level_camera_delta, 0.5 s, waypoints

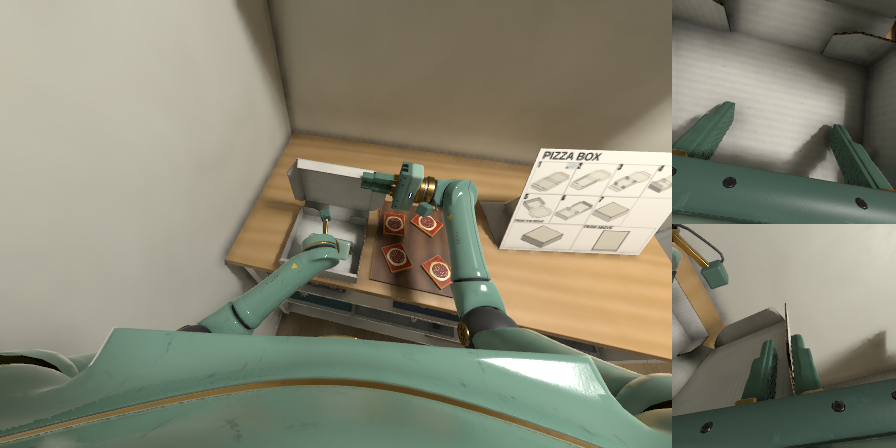R 75 399 391, -97 0 24, 2 -100 9, 16. L -5 614 337, 14 81 57, 97 0 -24, 95. Base. Camera 1512, 0 83 55, 100 0 0

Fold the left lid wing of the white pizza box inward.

R514502496500500500519 L500502500499500500501 B500500500
